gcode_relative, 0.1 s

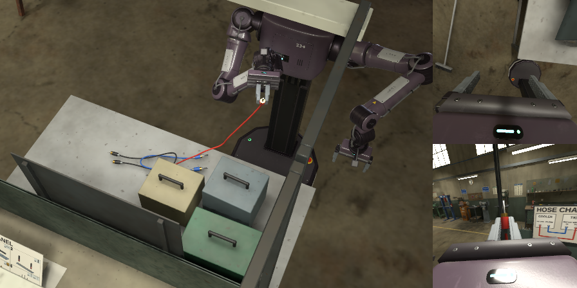R 520 5 668, 95 30 10, 30 -96 1, 17. L 429 363 329, 0 0 -100, 0 -100 0, 110. Base. Camera 1547 256 2046, -49 -20 -85, -38 92 0

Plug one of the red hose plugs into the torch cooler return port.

T1 G91 G1 X1.9 Y-5.3 Z14.7 A0.8 B-1.5 C-0.8 S0.4
